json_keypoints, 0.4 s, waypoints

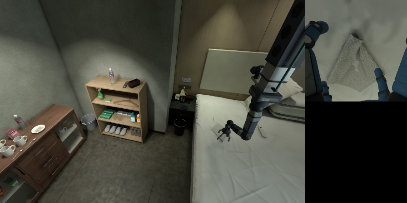R 192 47 83, 0 0 -100, 80 59 0, 133, tips 0 -74 147, 115 0 129, 0 75 147, -115 0 129. Base. Camera -1120 769 1529, 79 13 -60, 16 -99 0
{"arm": {"points": [191.9, 46.6, 203.2, 130.3, 1.1, 83.2, 253.4, 92.1, 83.1], "thumb": [0.0, -73.8, 147.0], "index": [115.2, 0.2, 128.6], "middle": [0.0, 75.3, 146.9], "ring": [-114.7, -0.2, 129.1]}, "base": [0.0, 0.0, 0.000]}

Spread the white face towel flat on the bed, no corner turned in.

{"arm": {"points": [195.1, 48.3, 200.2, 131.1, 53.8, 80.3, 258.6, 42.7, 80.0], "thumb": [0.0, -63.8, 147.1], "index": [114.5, 0.3, 129.2], "middle": [0.0, 57.8, 146.9], "ring": [-114.8, -0.2, 129.4]}}
